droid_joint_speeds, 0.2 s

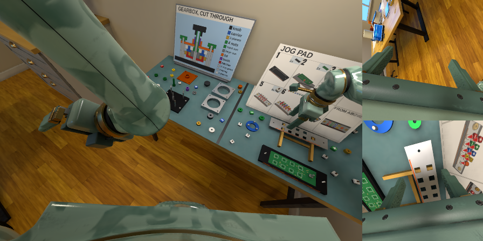R joints 76 67 -78 83 -125 94 -73, 501 -464 846, 1 1 -100, 88 -48 0, 71. L joints 152 0 -134 138 157 -105 139, 291 242 1047, 3 85 -53, 20 -52 -83, 110. Torso joints 287. Base. Camera 158 3 1311, 56 3 -83, 5 -100 0

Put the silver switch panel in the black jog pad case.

[-0.07, -0.04, 0.00, -0.07, 0.02, -0.09, 0.01, 0.35, 0.00, 0.00, 0.00, 0.00, 0.00, 0.00, 0.00, 0.00, 0.000, 0.000, 0.000, 0.00]
